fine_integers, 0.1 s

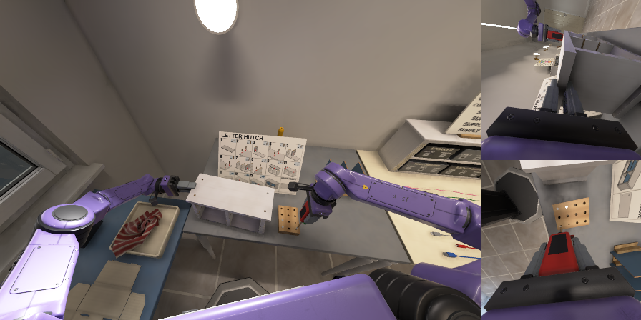R 324 -296 200, 1 1 -100, 95 -31 0, 46. L 531 119 164, -24 -97 0, 0 0 -100, 16. Base. Head -10 48. Camera 127 -14 756, 66 -12 -74, -17 -98 0
32360,-29580,20006,-25374,-18410,-185,4610,53064,11914,16398,-2540,-20882,20963,1565,0,0,0,-1758,8388

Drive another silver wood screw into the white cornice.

32373,-29586,20294,-25369,-18408,-169,3602,53044,11917,16210,-2539,-20894,20944,0,-1,-1,3,-1751,8389
